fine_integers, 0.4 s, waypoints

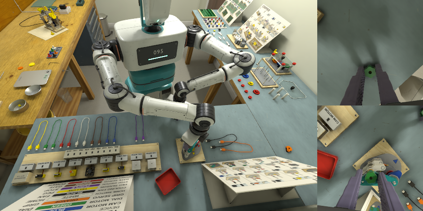R 536 10 139, 0 0 -100, -43 90 0, 33. L 315 60 15, 0 0 -100, -81 -59 0, 23. Base. Camera 709 -224 782, -54 23 -81, 36 93 2
53642,1042,13916,-6905,30645,-29,3343,31523,6032,1473,-27981,14179,-1,2340,0,0,0

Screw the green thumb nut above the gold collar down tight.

53639,1062,13929,-10565,29577,-77,43,31510,6012,1481,-27981,14180,-2,0,-8,0,1
